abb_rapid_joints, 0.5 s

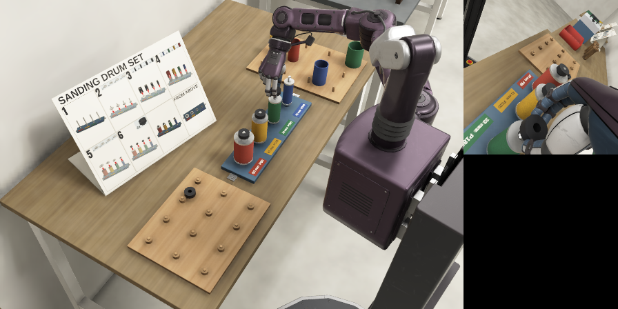R joints 91 53 -105 68 133 -81 -96, 491 -268 135, -3 -1 -100, -26 97 0, 25, tips 12 20 104, 20 58 105, 6 58 105, -9 36 47, -18 35 42. Torso joints 732. Base. Camera -155 659 1107, 44 -50 -74, -75 -66 0
MoveAbsJ [91.1,52.8,-104.8,68.3,133.0,-81.5,-96.4], vmax, fine, tool0;
g_MoveTo 25.1;
Set_thumb [12.5,20.4,104.5];
Set_index [20.1,58.4,105.4];
Set_middle [5.5,57.7,104.8];
Set_ring [-8.9,35.8,46.9];
Set_little [-18.2,35.5,42.5];
Set_torso [731.5];
Set_base [0.0,0.0,0.0];

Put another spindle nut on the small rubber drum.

MoveAbsJ [90.6,52.7,-104.8,68.3,132.8,-80.9,-96.6], vmax, fine, tool0;
g_MoveTo 10.7;
Set_thumb [13.5,27.4,103.5];
Set_index [19.3,52.2,104.3];
Set_middle [5.5,55.7,104.8];
Set_ring [-8.9,35.8,47.9];
Set_little [-18.2,34.3,44.6];
Set_base [-0.1,0.0,0.0];
